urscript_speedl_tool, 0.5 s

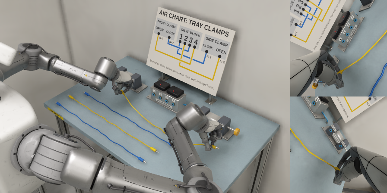R 228 957 906, 24 94 -24, 57 7 82, 0, tips 18 42 122, 20 63 123, 7 49 67, -11 46 60. L -145 959 1281, -24 94 23, -82 -7 -57, 0, tips 18 -42 122, 19 -63 123, 7 -49 67, -12 -47 59. Base. Camera 1021, -2 61 79, 100 3 0

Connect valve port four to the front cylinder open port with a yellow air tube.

speedl(in_tool([0.127, 0.041, -0.051, 0.02, -0.02, -0.72]), a=5) # right
rq_move(255) # right
set_thumb([0.002, 0.016, -0.008]) # right
set_index([0.003, -0.014, -0.008]) # right
set_middle([0.000, 0.000, 0.000]) # right
set_ring([0.000, 0.000, 0.000]) # right
speedl(in_tool([-0.063, 0.009, 0.014, -0.02, -0.03, 0.66]), a=5) # left
rq_move(255) # left
set_thumb([0.002, -0.024, -0.014]) # left
set_index([0.003, 0.022, -0.016]) # left
set_middle([0.000, 0.000, 0.000]) # left
set_ring([0.000, 0.000, 0.002]) # left
set_base([0.000, 0.000, 0.000])
